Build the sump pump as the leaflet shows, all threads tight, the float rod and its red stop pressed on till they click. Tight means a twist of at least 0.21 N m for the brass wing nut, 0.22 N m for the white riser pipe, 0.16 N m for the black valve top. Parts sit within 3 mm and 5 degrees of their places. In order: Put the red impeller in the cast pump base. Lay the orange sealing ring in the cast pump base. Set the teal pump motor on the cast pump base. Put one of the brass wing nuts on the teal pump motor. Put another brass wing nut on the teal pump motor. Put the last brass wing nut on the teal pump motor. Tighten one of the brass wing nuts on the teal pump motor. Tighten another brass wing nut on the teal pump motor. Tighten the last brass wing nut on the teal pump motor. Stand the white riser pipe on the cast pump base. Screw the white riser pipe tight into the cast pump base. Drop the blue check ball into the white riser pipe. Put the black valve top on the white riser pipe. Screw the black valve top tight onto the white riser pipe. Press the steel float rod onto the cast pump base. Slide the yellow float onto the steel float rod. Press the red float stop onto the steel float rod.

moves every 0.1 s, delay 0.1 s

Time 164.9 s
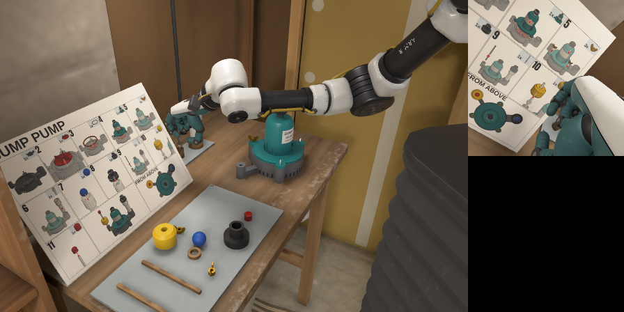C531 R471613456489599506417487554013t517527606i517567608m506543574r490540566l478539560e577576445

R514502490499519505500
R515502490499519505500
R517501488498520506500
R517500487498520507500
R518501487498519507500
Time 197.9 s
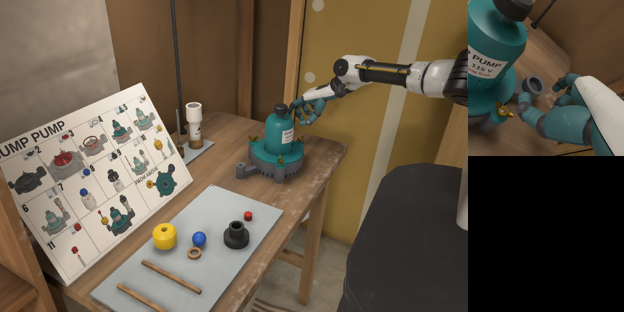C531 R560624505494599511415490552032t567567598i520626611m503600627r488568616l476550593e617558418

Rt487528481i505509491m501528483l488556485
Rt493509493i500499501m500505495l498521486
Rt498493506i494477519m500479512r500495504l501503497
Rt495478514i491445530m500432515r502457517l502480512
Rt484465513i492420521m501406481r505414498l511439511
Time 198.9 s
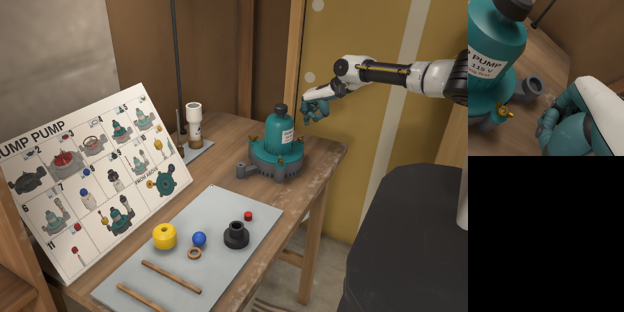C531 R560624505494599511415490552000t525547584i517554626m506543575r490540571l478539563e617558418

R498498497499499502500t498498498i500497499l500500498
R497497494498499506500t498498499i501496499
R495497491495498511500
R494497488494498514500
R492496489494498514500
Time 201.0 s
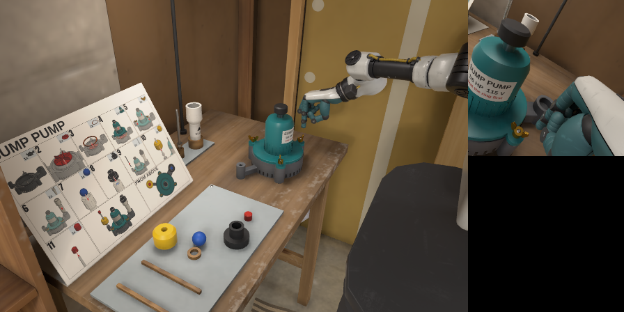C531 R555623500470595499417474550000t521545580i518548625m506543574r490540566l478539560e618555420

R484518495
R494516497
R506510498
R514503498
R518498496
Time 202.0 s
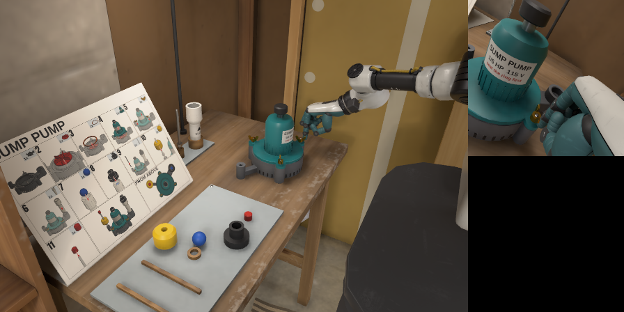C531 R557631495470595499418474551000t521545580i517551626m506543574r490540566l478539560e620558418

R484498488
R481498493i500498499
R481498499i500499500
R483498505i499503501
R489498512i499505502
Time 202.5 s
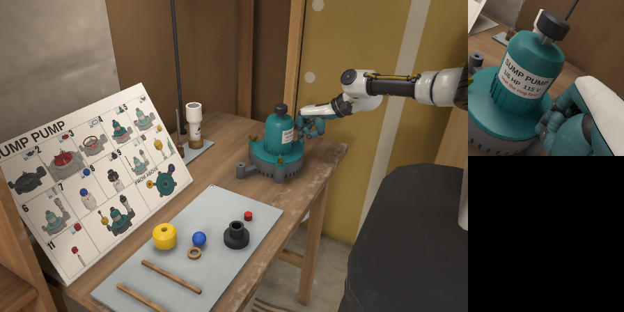C531 R551631491470595498418475551000t521544580i518542622m506543574r490540566l478539560e620560415

R496498515i499506502
R503498514i499506502
R509498512i499506502
R515497509i499505502
R518497505i499506502
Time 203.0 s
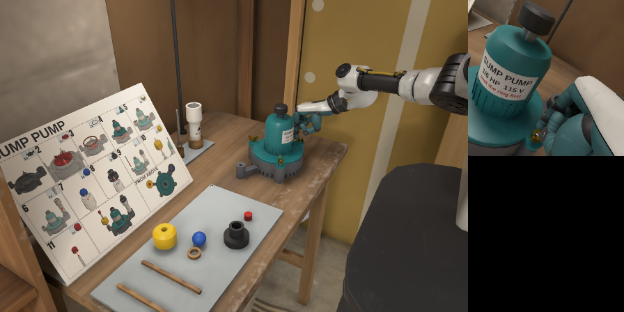C531 R550632498469595498418474551000t521545580i517548624m506543574r490540566l478539560e611561418

R518498498i499504501
R515498491i499500500
R510497486i500496499
R503497483i501494498
R495498482i501493498
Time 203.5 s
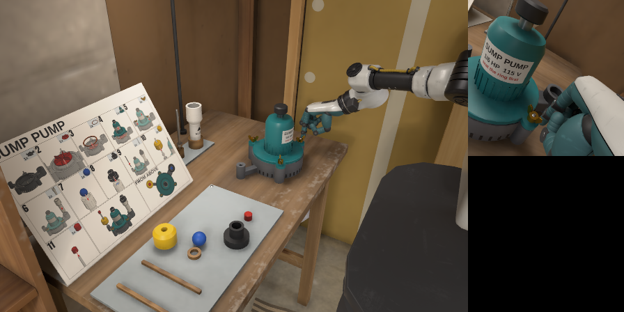C531 R557631496470595499418474551000t521545580i516556627m506543574r490540566l478539560e617558418

R488498483i501493498
R481498485i501493498
R480497492i501494498
R481498500i500496499
R483498506
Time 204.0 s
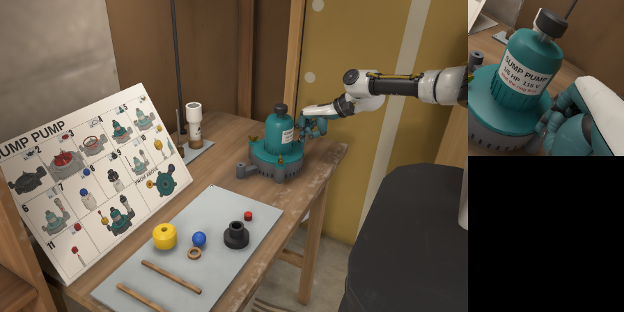C531 R552631491470595498418475551000t521544580i518543622m506543574r490540566l478539560e622559416

R489499512i499503501
R496498515i499505501
R504498514i499505501
R510498512i499506502
R516498508i499506502
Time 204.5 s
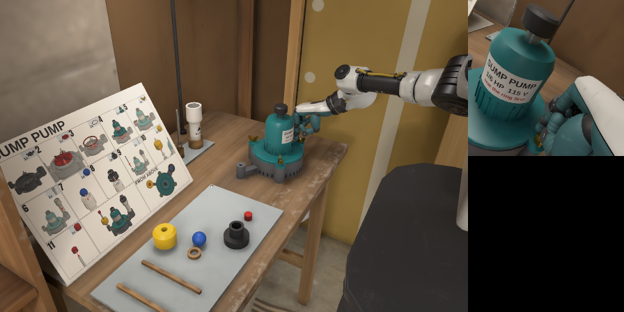C531 R549632497469595498418474551000t521544580i518545623m506543574r490540566l478539560e612562418

R519498505i499503501
R519498498i499502500
R516498491
R510498485
R503497482
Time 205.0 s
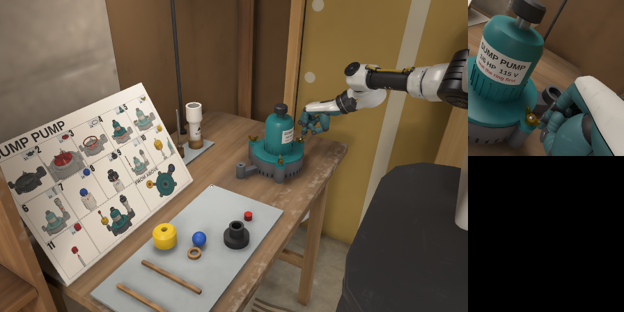C531 R557632497469595498418474551000t521544580i517550625m506543574r490540566l478539560e615559419

R495497482
R489498484i500501500
R484498488
R481498493
R481498500i499503501
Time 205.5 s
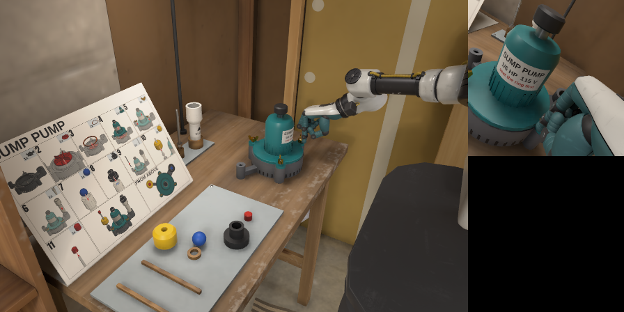C531 R554632491470595498418475551000t521544580i518546624m506543574r490540566l478539560e622559416

R484498506i499503501
R490498511i499503501
R497498514i499504501
R504498514
R511498512
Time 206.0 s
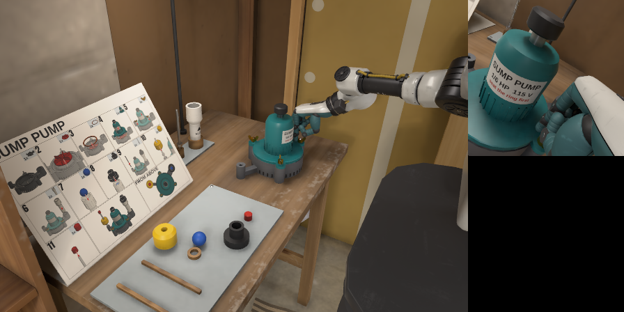C531 R549632495469595498418474551000t521544580i518545624m506543574r490540566l478539560e613562417

R516498508
R519498504i499505502
R518498497i499505502
R516498491
R510498485i500499500
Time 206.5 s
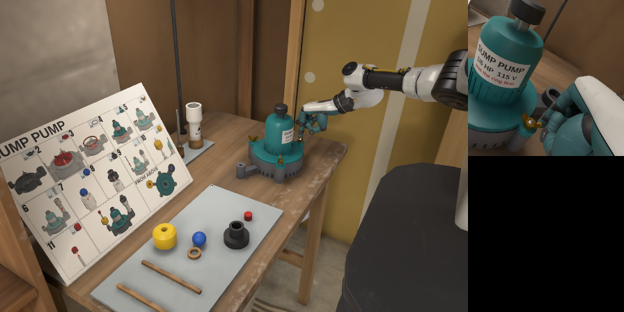C531 R555632498469595498418474551000t521544580i516554626m506543574r490540566l478539560e612559419

R503498483i501495499
R495498482i501493498
R489498484i501493498
R488498486499499501500i501493498
Ri500499500
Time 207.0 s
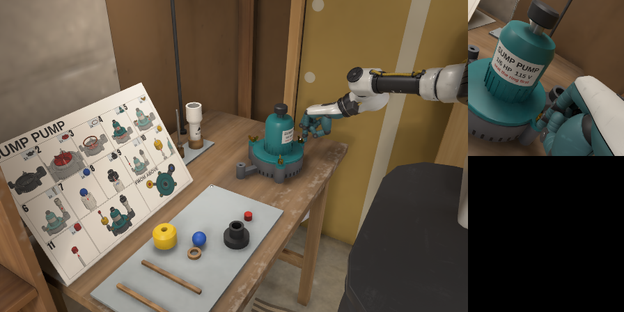C531 R556632492470595499418474551000t521544580i517548625m506543574r490540566l478539560e622558416

Ri500501500
R498499498
hold
R496498498
R490498497
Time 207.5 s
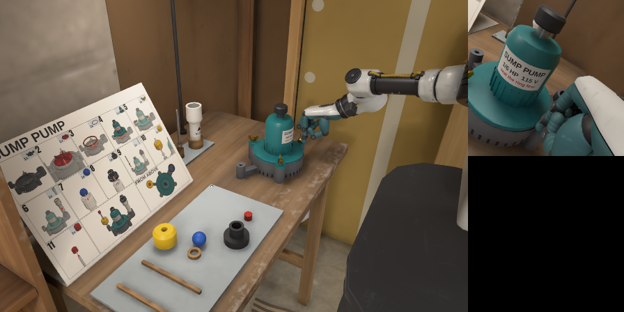C531 R554632491469595498418474550000t521544580i518545624m506543574r490540566l478539560e622559416

R484498499
R483498503i499506502
R487498509
R493498513
R501498514i499504501
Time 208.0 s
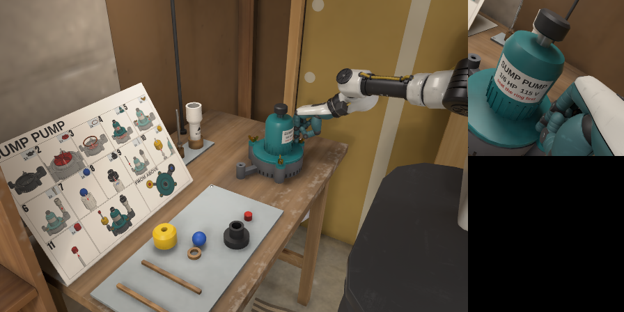C531 R549632493469595498418474550000t521544580i518546624m506543574r490540566l478539560e616562416

R509498513i499504501
R514497510i499504501
R515497506i499504501
R514497502i499504501
R514498498i499504501
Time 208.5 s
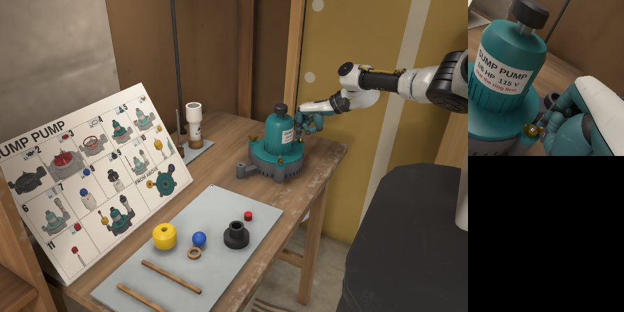C531 R552632499469595498418474550000t521544580i517549625m506543574r490540566l478539560e610560419

R513498493i499503501
R511498489
R506497492i500498499
R500498501i500497499
Ri501495499
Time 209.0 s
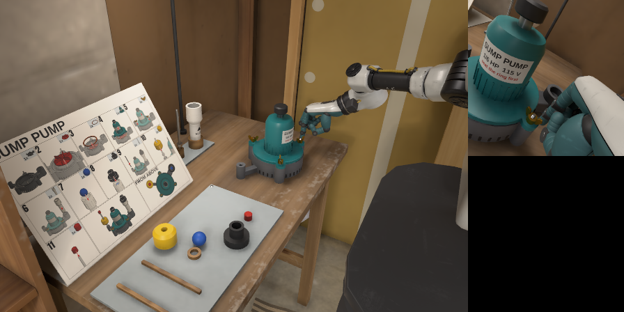C531 R557632497469595498418474550000t521544580i516556627m506543574r490540566l478539560e616559418

R502498494i501494499
R505498485i501495498
R503497484i501494498
R500497491i501491497
R498498503i501492498
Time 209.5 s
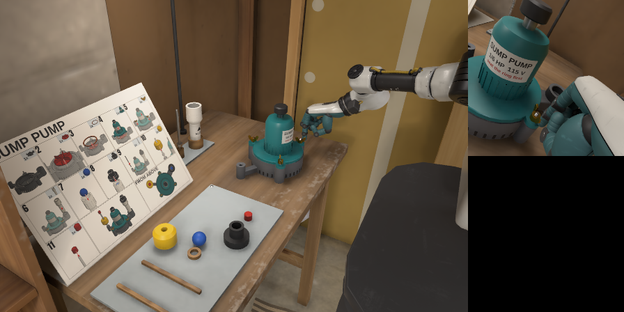C531 R558632495469595499418474551000t521544580i516554626m506543574r490540566l478539560e619558417

R498498503i501491497
R499497492i501492498
R498497485i500498499
R493498485
R490498489i500498499
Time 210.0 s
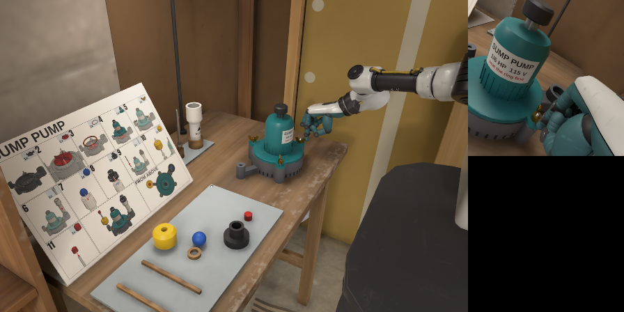C531 R557632495469595499418474551000t521544580i517548624m506543574r490540566l478539560e620558417

R490498491i500499500
hold
hold
hold
R497498496
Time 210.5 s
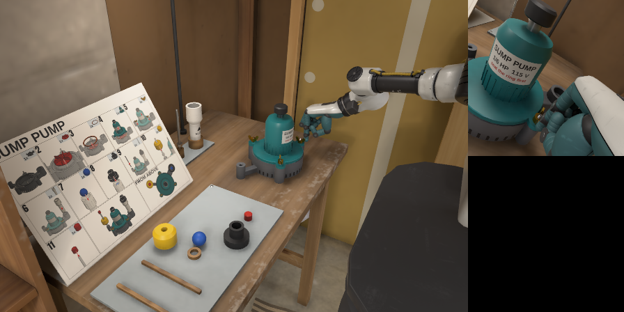C531 R557632494470595500418474551000t521544580i517546624m506543574r490540566l478539560e621558417

R501498499i500501500
R502496501i500502501
R502492503
R504483505499501499500
R506476507498503497500
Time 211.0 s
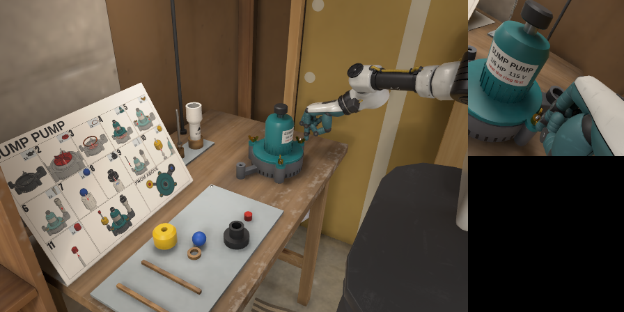C531 R557630495469595498418474550000t521544580i518547624m506543574r490540566l478539560e619558418

R513478514496508493500
R518485520494512490500
R520491522493514487500
R518493518493514487500
R516495514494514486500
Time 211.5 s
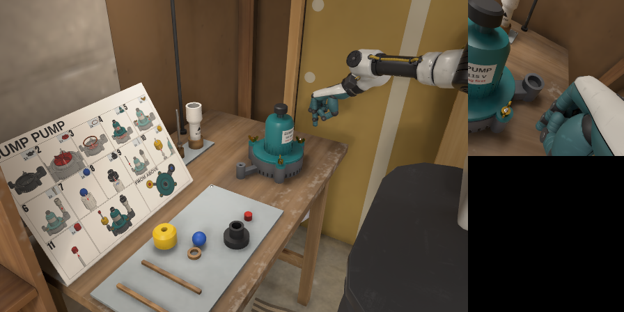C531 R565623504483598493425491565000t521544580i518547624m506543574r490540566l478539560e620553420

R513495510495515486500
R510495505496515486500
R507496501496516487500
R504497498497516487500
R500497496499516487500
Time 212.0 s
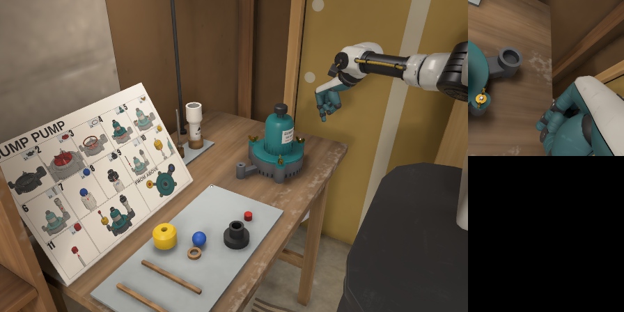C531 R572622508503599486445513582000t521544580i518547624m506543574r490540566l478539560e615556421

R495497492500516488500
R492498488502517489500
R488498485503518490500
R486498482504518491500
R484498479506518492500
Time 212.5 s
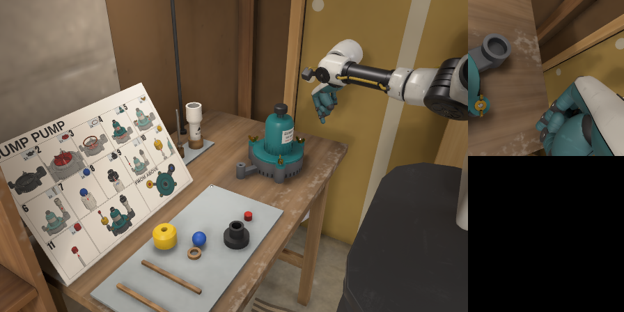C531 R569622503517597485474519595000t521544580i518547624m506543574r490540566l478539560e609563417

R483499477507518494500
R482500475507519496500
R482500475508519498500
R483500475508518499500
R484501474508518500500
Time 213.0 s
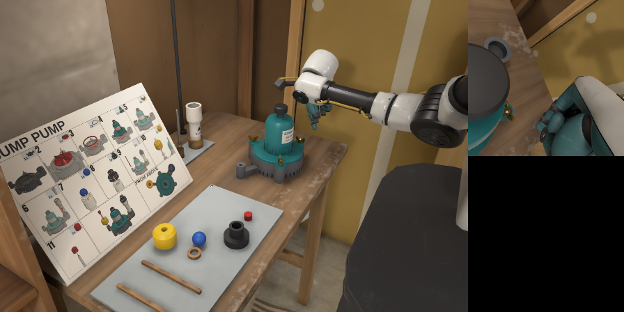C531 R561622492520598491507507599000t521544580i518547624m506543574r490540566l478539560e601573409

R485501475508518501500
R485501475508519502500
R486501476508519502500
R486501476508518502500
R486501476508518502500
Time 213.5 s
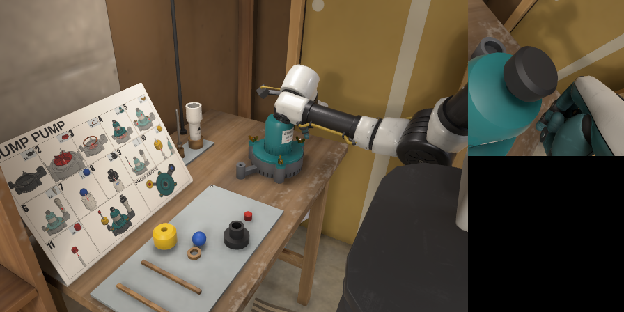C531 R553623481515599500539494592000t521544580i518547624m506543574r490540566l478539560e592581399

R486501476509518503500
R486501477509518503500
R486500477509518503500
R485499477510518502500
R484499477510517502500
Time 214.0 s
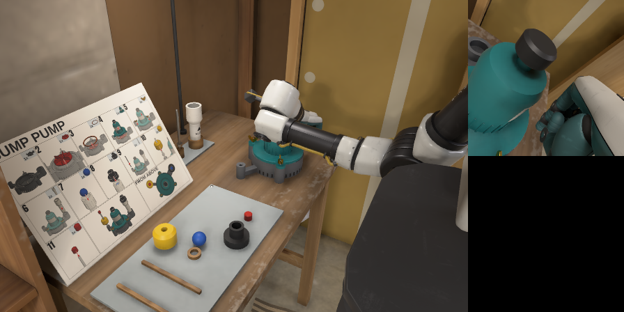C531 R546624470512599511565484574000t521544580i518547624m506543574r490540566l478539560e582586390

R481499476511517502500
R480497477511516502500
R483497479510514501500
R486497484508511501500
R492498490505507501500
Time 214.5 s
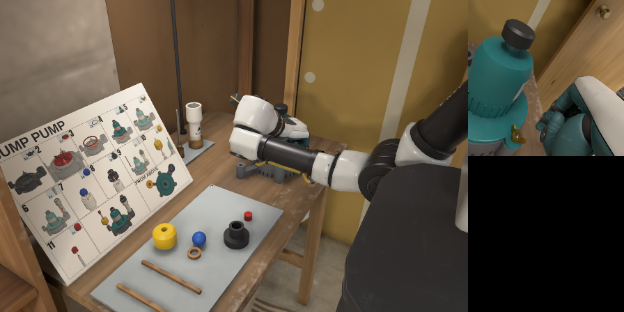C531 R538623460514596525583475550000t521544580i518547624m506543574r490540566l478539560e570587381

hold
hold
R501499499
hold
hold
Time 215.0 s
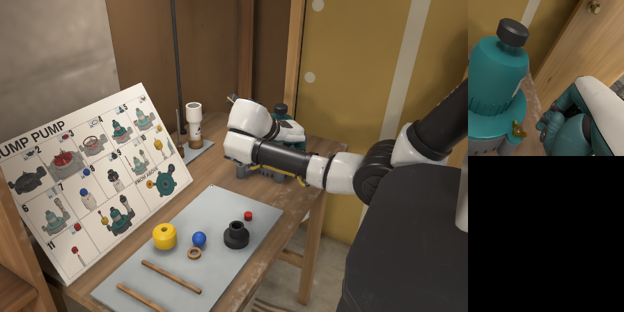C531 R536623459514595527585474546000t521544580i518547624m506543574r490540566l478539560e567587379

hold
hold
R501499499
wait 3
R503505507
R505512513
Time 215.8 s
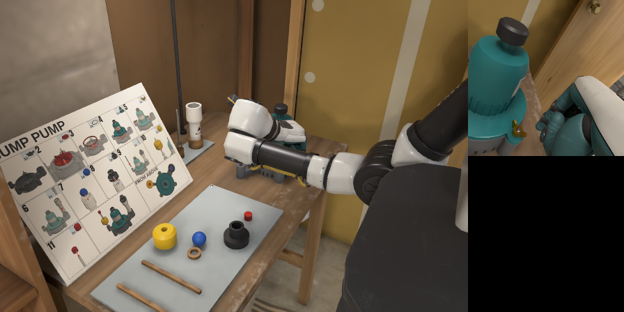C531 R536624459514595527585474546000t521544580i518547624m506543574r490540566l478539560e567587379

R505517512
R501517503
R495510493
R490503487
R486498488
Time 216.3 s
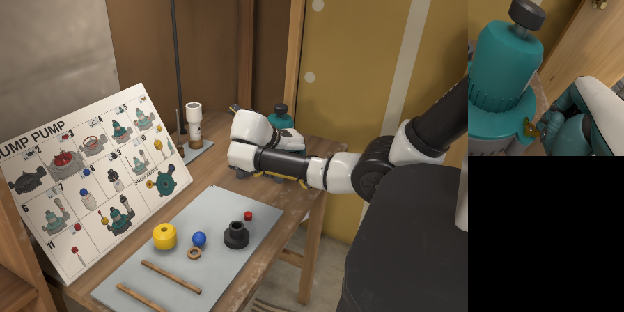C531 R537631461514595527585474546000t521544580i518547624m506543574r490540566l478539560e566586381

R485498494
R485499501
R487499507i500497499
R492498513
R496498517i500497499
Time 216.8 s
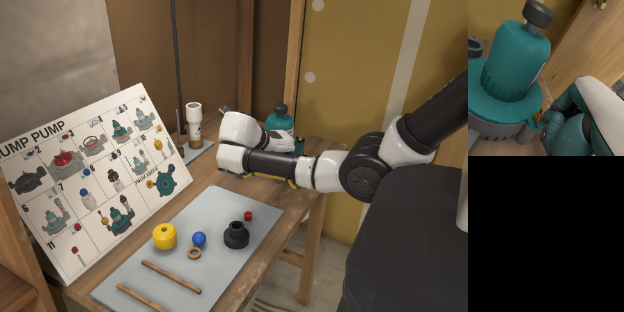C531 R531631461514595527585474546000t521544580i517549625m506543574r490540566l478539560e561584381

R502498518i500498499
R507498516
R514498510i500501500
R516498504i500501500
R516498496
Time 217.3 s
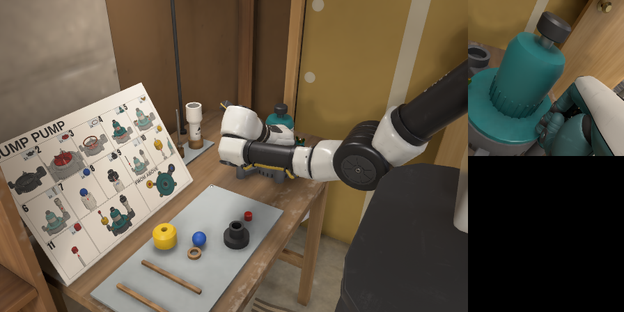C531 R533631468514595527585474546000t521544580i518543623m506543574r490540566l478539560e560581386

R513498489i499502501
R509498484i499503501
R504499481i499503501
R498499480i499504501
R493499481i499504501
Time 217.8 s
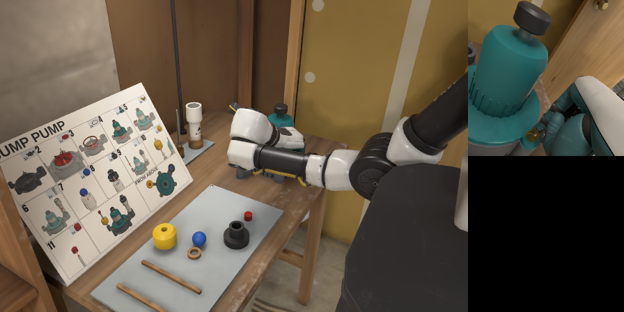C531 R537631463514595528585474546000t521544580i517547624m506543574r490540566l478539560e566585383

R487499486i499504501
R484499492i499504501
R484499501
R487499508
R491498514
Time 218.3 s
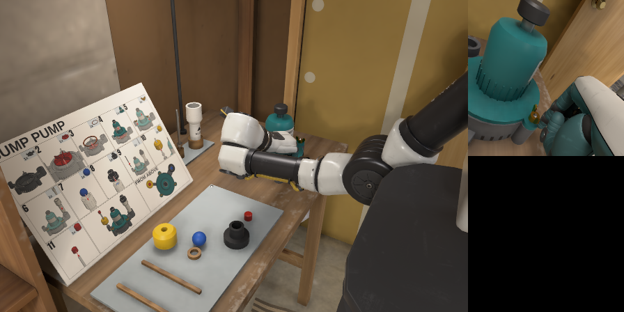C531 R532631460514595527585474546000t521544580i517551625m506543574r490540566l478539560e562584380

R496498517i500501500
R502498518i500501500
R508498516
R513498510i499504501
R516498504i499504501
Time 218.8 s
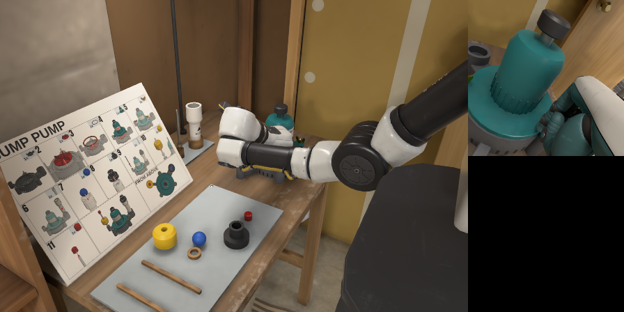C531 R531631468514595527585474546000t521544580i518545624m506543574r490540566l478539560e559581386

R516498495
R514498489i499504501
R508498483
R503499481i499504501
R497499481i499505501
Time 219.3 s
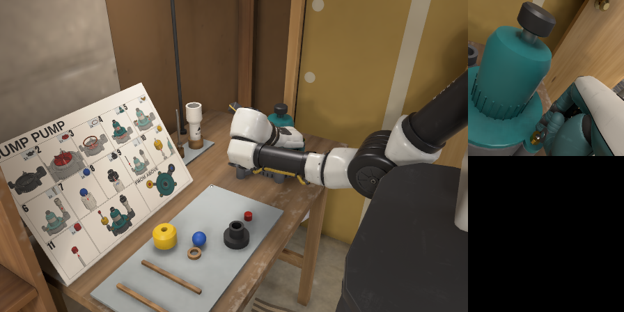C531 R537631465514595527585474546000t521544580i517546624m506543574r490540566l478539560e565584384

R492499483i499505501
R487498487
R484498493
R484498502
R486498509i500501500
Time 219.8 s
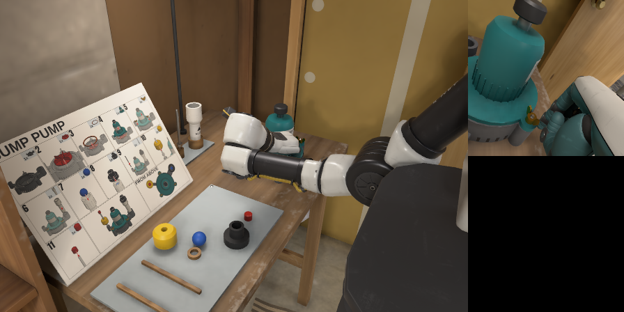C531 R533632459514595527585474546000t521544580i517550625m506543574r490540566l478539560e563585380

R491498514
R497498517i500501500
R503498517i500502500
R508498515i499504501
R513499510
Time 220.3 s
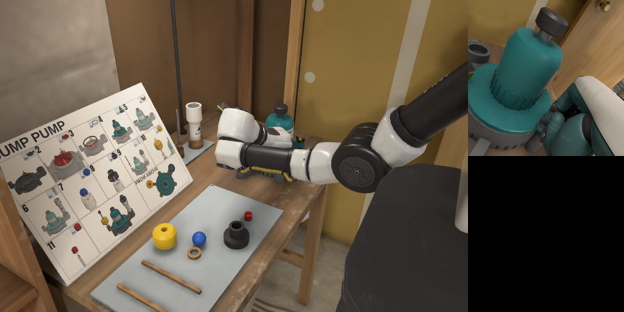C531 R530632466514595527585474546000t521544580i518546624m506543574r490540566l478539560e558581385

R516498504
R516498495
R513498488
R508499483i499505501
R503499481i499505501
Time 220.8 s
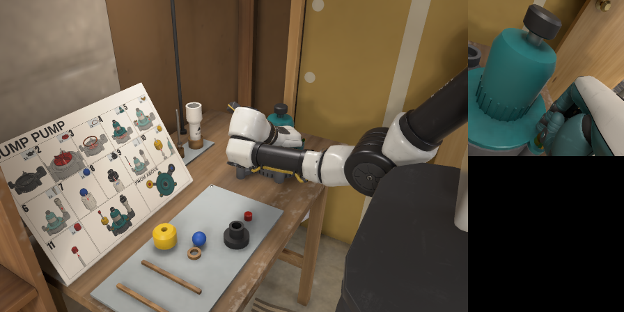C531 R537632466514595527585474546000t521544580i517547624m506543574r490540566l478539560e564584385

R497499481i499506501
R492499483
R487498488i499504501
R484498494
R485498502
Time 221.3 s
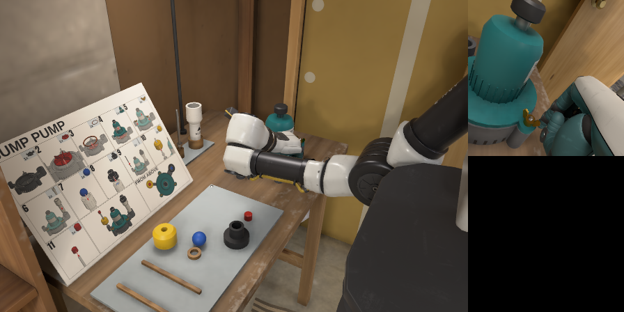C531 R534632459514595527585474546000t521544580i516552626m506543574r490540566l478539560e565586380

R488498509i500500499
R493498515
R497498517i500501500
R499498513
hold
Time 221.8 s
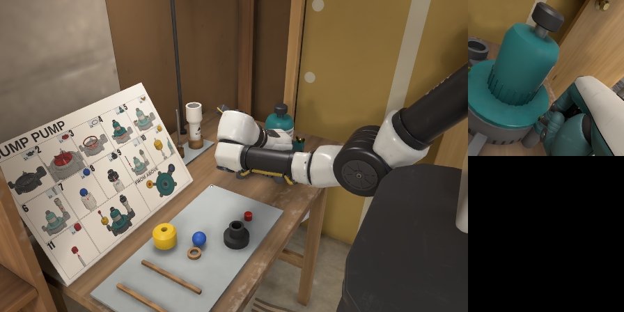C531 R530632464514595527585474546000t521544580i517547624m506543574r490540566l478539560e559582383

hold
Ri499506501
hold
R503498502i499507502
R506498507i499508502
R511498509
